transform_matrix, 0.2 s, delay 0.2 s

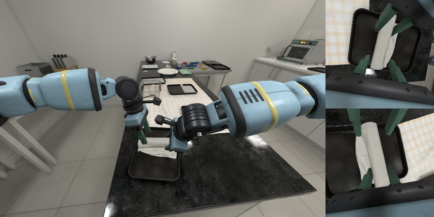R 499 -23 34, 34 32 -89, 94 -9 33, 38. L 510 70 66, -11 -24 -97, -99 9 9, 56. Base. Head 0 35. Camera 208 0 411, 82 0 -57, 0 -100 0
right matrix: -0.027 0.940 0.339 0.499 0.944 -0.087 0.318 -0.023 0.328 0.328 -0.886 0.034; gripper: 0.038
left matrix: -0.071 -0.992 -0.107 0.510 -0.967 0.095 -0.238 0.070 0.246 0.087 -0.965 0.066; gripper: 0.056
base: 0.000 0.000 0.000
head: 0.002 0.612

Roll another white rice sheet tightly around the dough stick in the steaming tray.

right matrix: -0.099 0.843 0.529 0.496 0.949 -0.080 0.305 -0.023 0.300 0.533 -0.792 0.038; gripper: 0.035
left matrix: -0.011 -0.937 -0.349 0.516 -0.972 0.091 -0.215 0.068 0.234 0.338 -0.912 0.063
